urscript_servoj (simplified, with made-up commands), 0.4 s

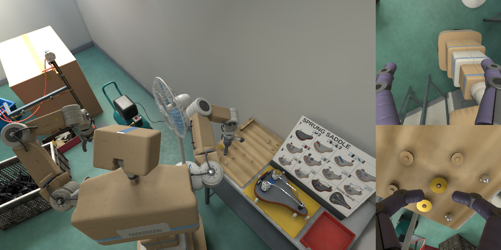R joints 108 -4 124 104 54 9 20, 346 -449 42, -1 0 -100, -89 46 1, 38, tips 0 -28 130, 0 27 131. L joints 134 34 -104 117 -84 36 -100, 331 239 264, 0 0 -100, 0 -100 0, 126, tips 0 75 146, 0 -74 147. Torso joints 496. Base. Camera -374 -193 1203, 63 -3 -77, -13 -99 -7
right: servoj([1.8874, -0.0724, 2.1705, 1.8185, 0.9472, 0.1554, 0.3404])
right: rq_move(179)
right: set_thumb([0.000, -0.028, 0.130])
right: set_index([0.000, 0.027, 0.131])
left: servoj([2.3408, 0.5927, -1.8225, 2.0405, -1.4600, 0.6253, -1.7385])
left: rq_move(0)
left: set_thumb([0.000, 0.075, 0.146])
left: set_index([0.000, -0.074, 0.147])
set_torso([0.496])
set_base([0.000, 0.000, 0.0000])

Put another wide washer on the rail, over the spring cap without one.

right: servoj([1.8192, -0.0572, 2.2025, 1.7837, 0.9233, 0.0984, 0.3591])
right: rq_move(178)
